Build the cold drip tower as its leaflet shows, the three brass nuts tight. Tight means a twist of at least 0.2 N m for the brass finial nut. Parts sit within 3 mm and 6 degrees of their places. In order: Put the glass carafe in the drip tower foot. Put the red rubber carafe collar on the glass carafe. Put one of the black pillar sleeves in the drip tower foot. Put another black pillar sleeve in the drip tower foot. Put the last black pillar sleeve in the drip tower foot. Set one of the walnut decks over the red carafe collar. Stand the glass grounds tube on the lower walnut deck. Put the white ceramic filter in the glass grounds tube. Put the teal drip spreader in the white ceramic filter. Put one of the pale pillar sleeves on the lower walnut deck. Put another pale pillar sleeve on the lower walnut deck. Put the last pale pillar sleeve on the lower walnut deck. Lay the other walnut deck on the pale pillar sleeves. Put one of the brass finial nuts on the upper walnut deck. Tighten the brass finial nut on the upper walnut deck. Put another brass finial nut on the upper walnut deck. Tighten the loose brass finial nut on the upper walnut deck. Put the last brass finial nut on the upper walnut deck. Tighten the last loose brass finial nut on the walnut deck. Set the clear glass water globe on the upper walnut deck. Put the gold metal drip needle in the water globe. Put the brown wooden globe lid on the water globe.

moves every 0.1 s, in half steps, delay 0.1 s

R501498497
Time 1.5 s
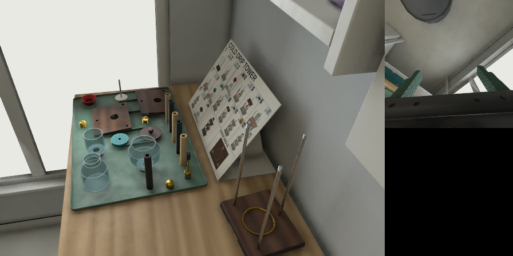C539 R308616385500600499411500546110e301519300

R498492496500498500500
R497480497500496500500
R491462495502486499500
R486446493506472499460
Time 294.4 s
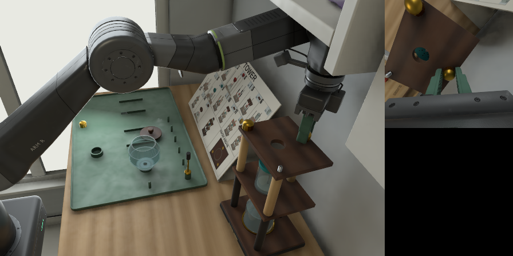C539 R564610381499600500553500585025e472561373

hold
R497498499500528500500
R497498499500554500500
R497498499500494500500
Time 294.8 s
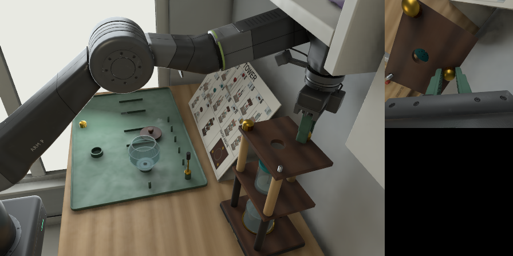C539 R564610381499600500563501577026e472561373

R497498499500468500500
hold
hold
hold
R497500499500524500500
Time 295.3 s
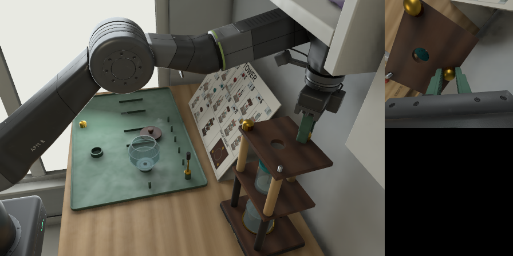C539 R564610381499600500557501582025e472561373

R499500498499548498500
R499500498499560498500
R497498499500560500500
R497498499500558500500
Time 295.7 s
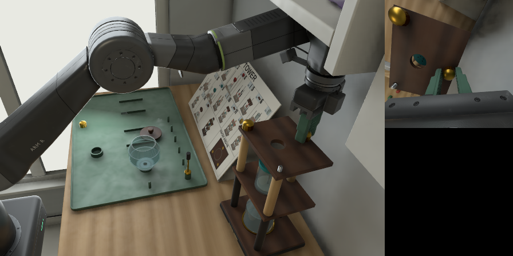C539 R564610381500600500581500559026e472561373

R497500499500558500500
R497500499500558500500
R497500499500554500514
R497498499500536500512
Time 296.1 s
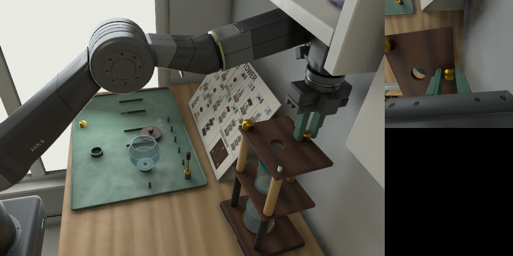C539 R564610381500600500597500525025e472561373

hold
hold
hold
hold
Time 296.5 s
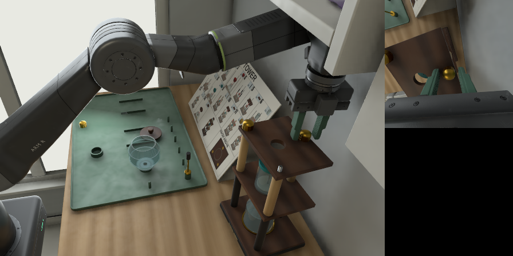C539 R564610381499600500600501509037e472561373

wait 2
R496488500
R496478500
R496476502
R495482504
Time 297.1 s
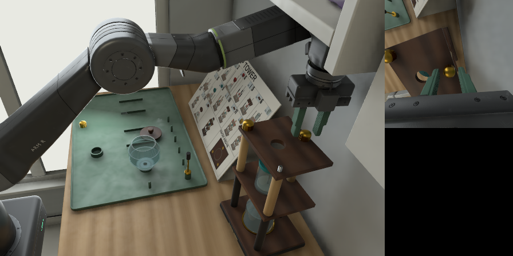C539 R564607381500600500600500509037e472562374

R493488510
R490492516
R479498532500496500500
R469504547500492500500
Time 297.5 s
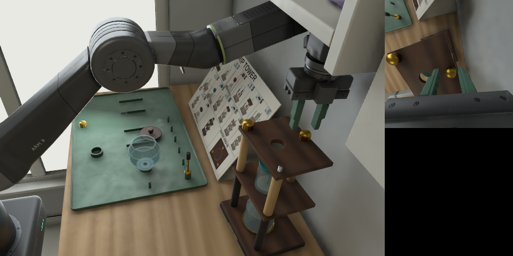C539 R562605384499600500600501510037e472561375

R458510566498484501500
R450516578499476503500
R444518583500466504500
R438516579499458507500
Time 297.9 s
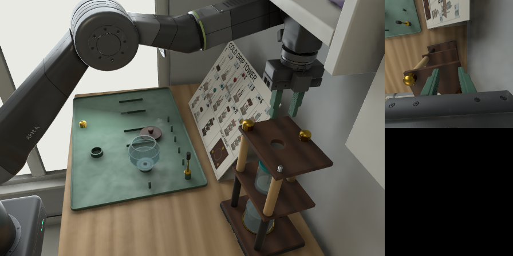C539 R552609401498600499596503528037e462553382

R431516580499446507500
R425514581500434509500
R420512579501428511500
R418510575503424512500
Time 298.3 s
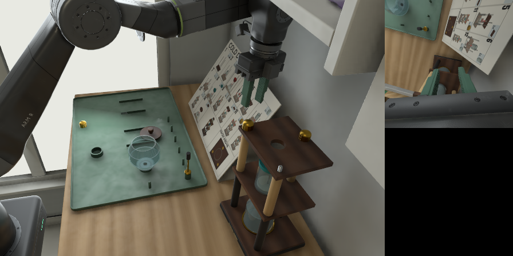C539 R539612416493600496577508563037e456549388

R415512568503422512500
R414510562506422513500
R411508556506422513500
R412506552508420512500
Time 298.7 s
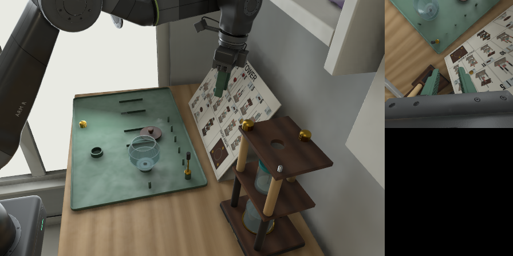C539 R518615433487599493521510597037e444543395

R412504547510420513500
R415504544510420513500
R415504541509420511500
R414504542511420510504
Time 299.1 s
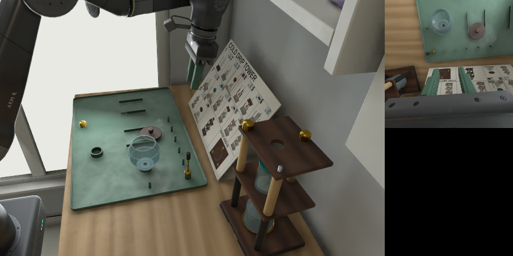C539 R502616442484598491468504595037e436539397

R411504541513418509500
R408506540515418509500
R408508538515420509500
R409510536517420508500
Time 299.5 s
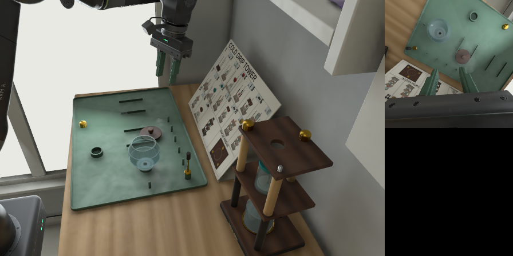C539 R480618453483598490415491553041e424534399

R409512536516418506500
R408512534515418504500
R408514534516420501500
R409518531515420500500
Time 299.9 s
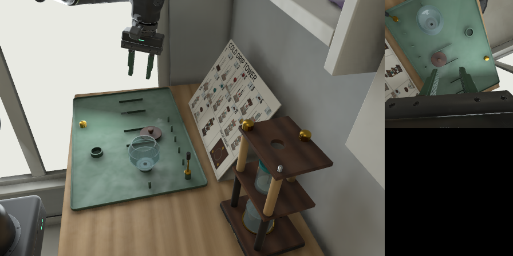C539 R461621461486599492401485493041e413530399

R409524531515420500500
R409530531513420499500
R410538528512422497500
R408546525512424497500
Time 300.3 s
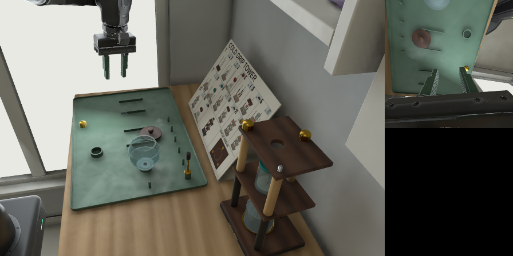C539 R443627468491599494419489443041e406528399

R409554522512424497500
R412562519509428496500
R417574516506434495500
R424584513506442495500
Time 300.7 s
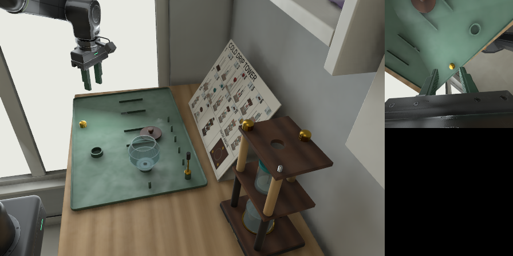C539 R421642473497600498467497406041e395530404

R436592510505454496500
R451592507505466496500
R467586504504480498500
R481572502502490499500
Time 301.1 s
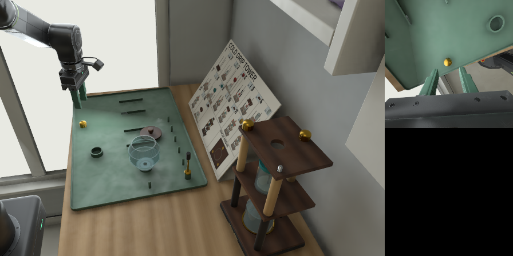C539 R411660475501600500492500400041e391534412

R489550501
R494530501
R497512499
R501504497
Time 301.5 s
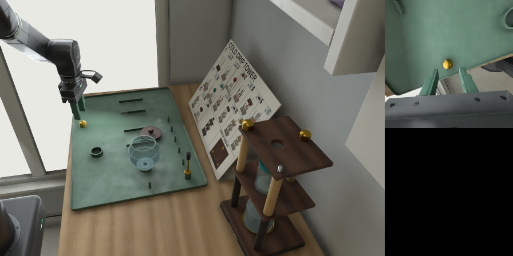C539 R408670476501600500495500400041e389540419

hold
R501498497500498500500
hold
hold
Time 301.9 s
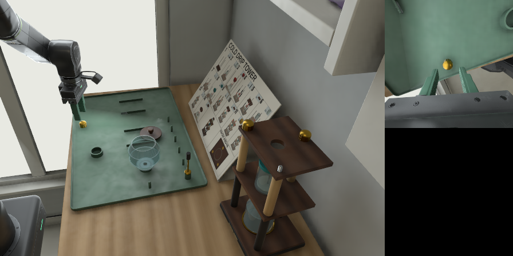C539 R408670476501600500496500400041e389540420

hold
hold
R502500499
R504500498
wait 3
R500508500
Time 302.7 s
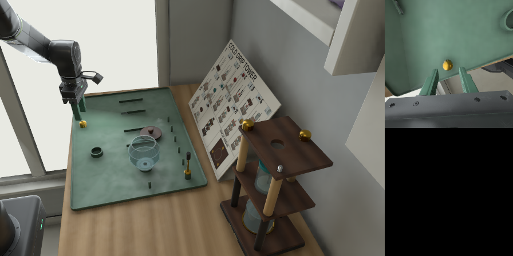C539 R409670476501600500496500400041e390540420

R498520501501500502500
R496538502
R496548502
R498544501
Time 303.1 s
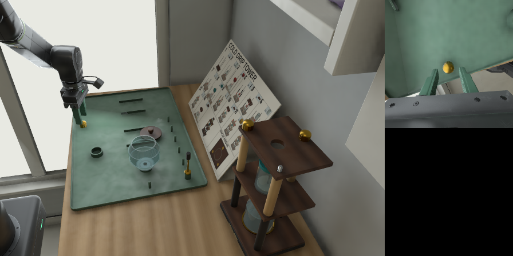C539 R408676476500600500496500400041e390542423

R499530498
R501512497
hold
hold
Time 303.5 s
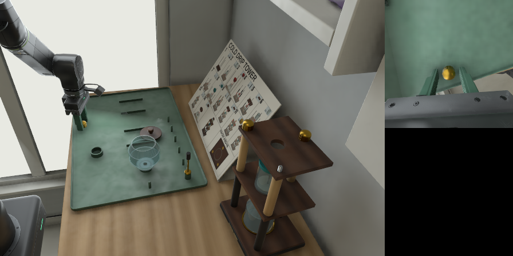C539 R408682476500600500496500400041e390546427

R501500497500502500460
hold
hold
hold
hold
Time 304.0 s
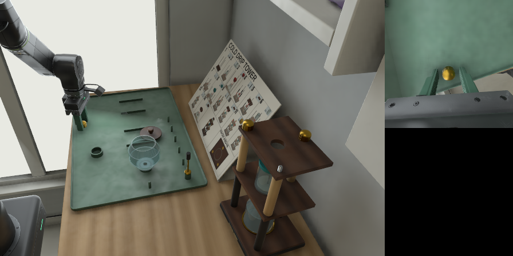C539 R408682476500600500495500400041e390547427

hold
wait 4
R500484500
R500464500
R501434497
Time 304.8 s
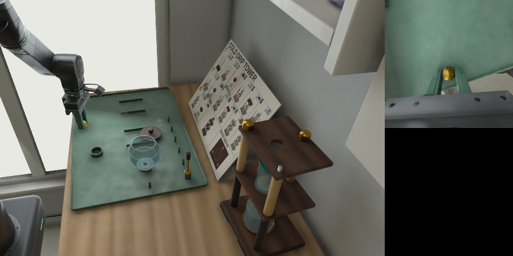C539 R408681476500600500495500400025e390546426

R504410494
R513394485
R525392473
R540398457
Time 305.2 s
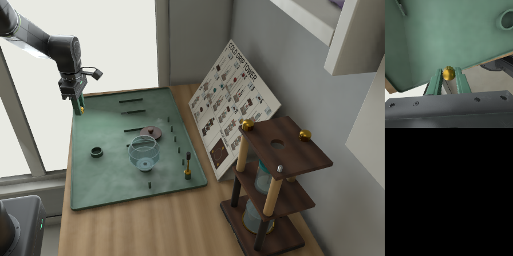C539 R410663475500600501495501400025e390536415

R555404444
R568414433
R576426425
R579434419499504498500
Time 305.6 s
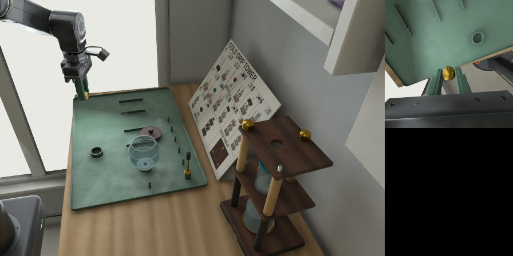C539 R421642464500600501495501400025e394525397

R581440414498508496500
R587446411498510496500
R589452411497512495500
R590456408497514495500
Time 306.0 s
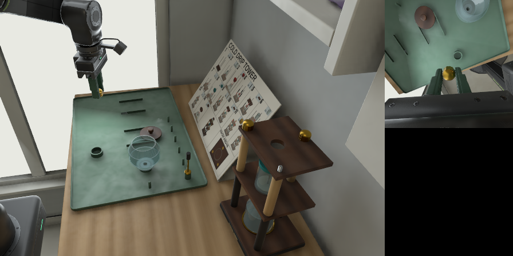C539 R438629446501600501490501401025e397520380

R591460405497516495500
R592466403499516494500
R588472400499514494500
R584478400498514496500
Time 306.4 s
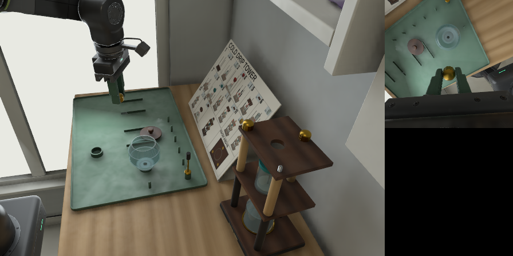C539 R458620426505600500479501402025e398517369

R583482402498512496500
R585488402499510498500
R585494399499508498500
R587496398500506500500
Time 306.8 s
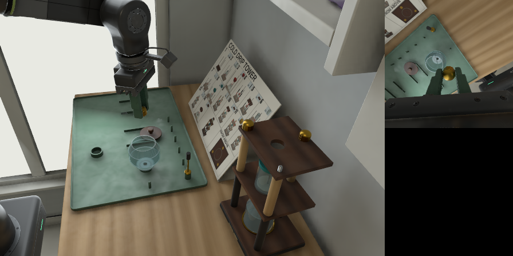C539 R476616405506600500471502404025e401517364

R593496402498504501500
R595496405499502503500
R596496407
R596490412501500502500
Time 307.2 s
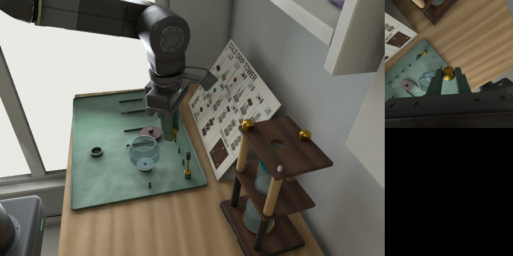C539 R495615385505600500468501405025e411519363

R597486418499500503500
R600480425499498503500
R601478433500498504500
R604476443
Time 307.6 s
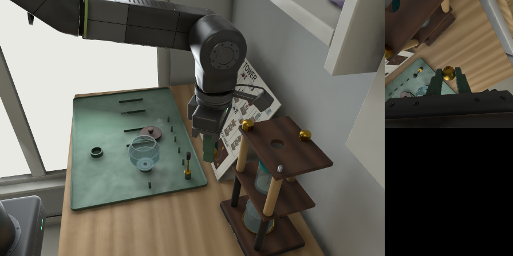C539 R516612367502600500468501405025e428524361

R605478456
R593480472500498500500
R574484488
R549488497
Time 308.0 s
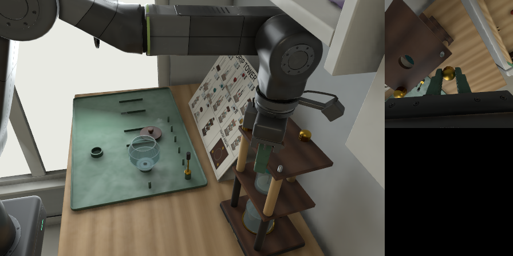C539 R538607357500600501469501405025e447534360

R529492500
R513496500
hold
hold
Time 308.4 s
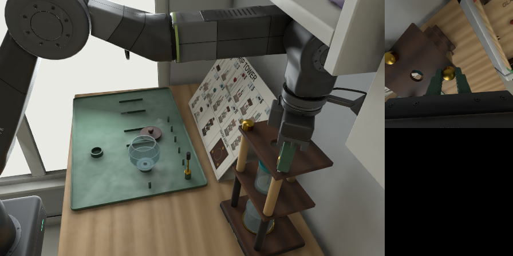C539 R547606357500600501469501405025e454540360

hold
hold
R496498502
R495498503
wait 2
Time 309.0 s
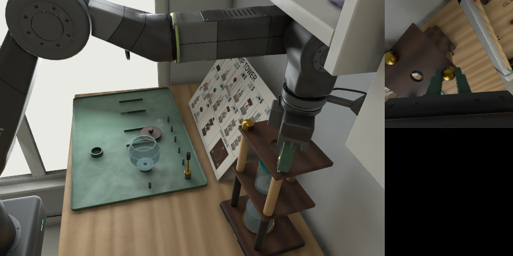C539 R546606357500600501469501405025e454539360

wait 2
R496500500
R494504501
R496506502
R496506502
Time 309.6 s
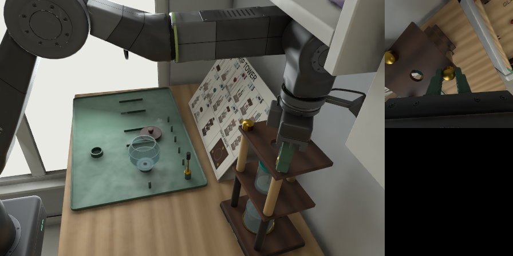C539 R546607357500600501469501405025e454539360

R498506501
R498506501
R498508501
R501510502
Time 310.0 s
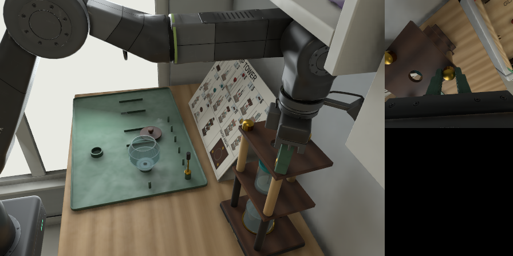C539 R546608357500600500469500405025e454539360

hold
R498498501500500500500
R499498503
hold
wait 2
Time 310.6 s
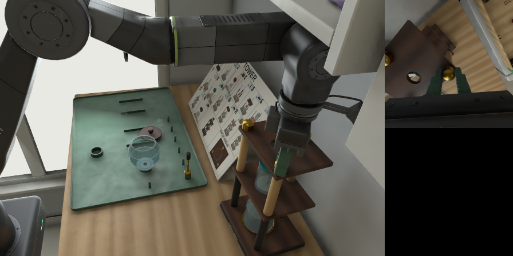C539 R546609357500600500469500405024e454540360

hold
R501498502501548497500
R499498503501596497500
R499498503502614499500
R499498503502616499500
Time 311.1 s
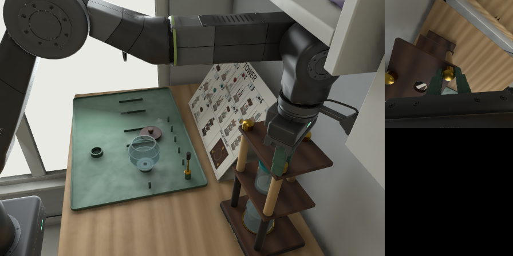C539 R546609357500600500431501428024e454539360

R499498503502616499500
R499498503502616499500
R499498503502616499500
R499498503500616500500
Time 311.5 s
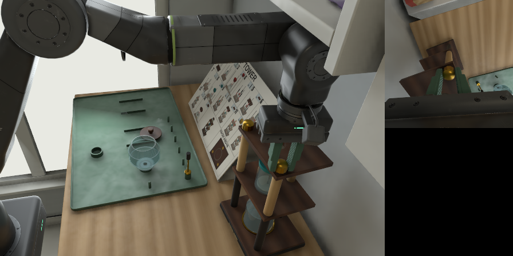C539 R546609357501600501400501505024e453539360

R499498503500616500500
R499498503502616499500
R499498503502616499500
R497500503502616499500
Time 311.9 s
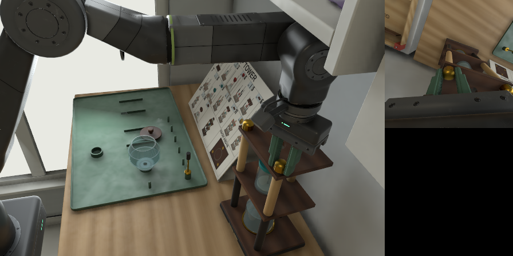C539 R546609357501600500439501579024e453539360

R497500503502616499500
R497500503502616499500
R497500503502616499500
R497498503504616498500
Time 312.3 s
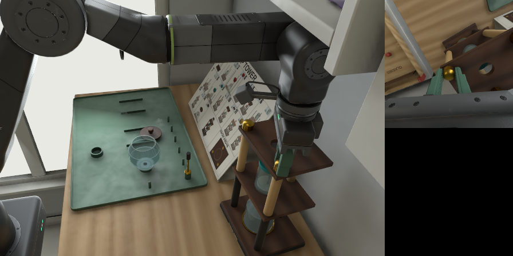C539 R546609356501600499520501598024e453538360

R498500505504616498500
R498500505502616499500
R498500505502616499500
R498500505504616498500
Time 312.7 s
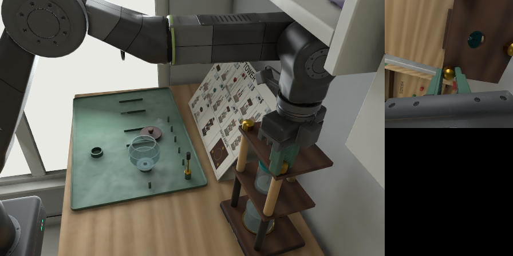C539 R546609356500600499588500548024e453539361

R498500505504616498500
R498500505501616497500
R498500505502616499500
R498500505502616499500
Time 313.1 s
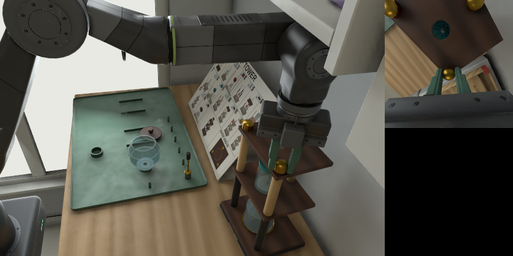C539 R545609356500600499594500465024e454539361

R498500505501616497500
R498500505502608499514
R498500505502570499511
hold
